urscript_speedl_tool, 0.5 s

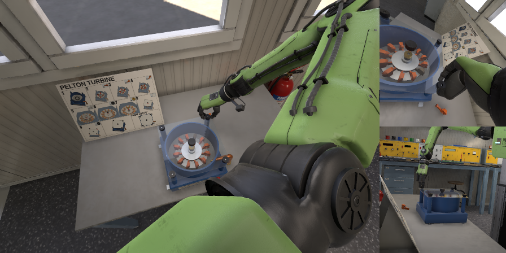R 83 588 432, 3 100 3, -99 3 13, 17, tips 16 31 124, 24 64 125, 5 63 126, -10 43 56. Base. Head -37 57. Camera 765, 0 84 54, 100 0 0

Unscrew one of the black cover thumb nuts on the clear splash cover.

speedl(in_tool([0.000, 0.000, -0.002, 0.03, -0.04, -0.22]), a=5)
rq_move(250)
set_thumb([0.000, 0.000, 0.000])
set_index([0.000, 0.000, 0.000])
set_middle([0.000, 0.000, 0.000])
set_ring([0.000, 0.000, 0.000])
set_base([0.000, 0.000, 0.000])
set_head([0.00, 0.00])
